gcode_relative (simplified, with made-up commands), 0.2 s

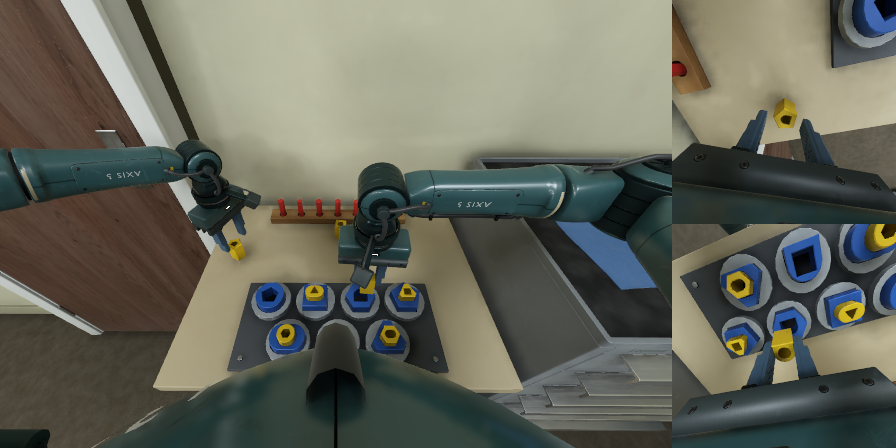R 370 -62 99, 1 -1 -100, 9 100 -1, 26. L 499 243 65, 0 0 -100, -91 42 0, 47. Base. Head 0 46. Camera 110 0 514, 70 0 -72, 0 -100 0

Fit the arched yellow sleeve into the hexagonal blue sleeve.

T1 G91 G1 X-4.2 Y6.8 Z-6.8 A0.3 B0.5 C3.1 S0.9
